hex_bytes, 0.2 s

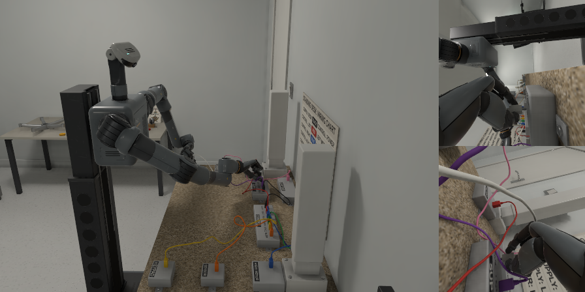R 203 738 1602, 73 68 -3, 41 -41 81, 3, tips 14 32 124, 24 57 126, 6 45 63, -14 43 56. L -152 740 1797, 58 45 -68, 57 38 73, 2, tips 16 -33 123, 24 -58 125, 6 -45 63, -14 -43 56. Base. Camera 808, 0 34 94, 100 0 0

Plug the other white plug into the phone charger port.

800800800800800800FFF800800800800800800800800800800800800800800800800800800FFF800800800800800800800800800800800800800800800
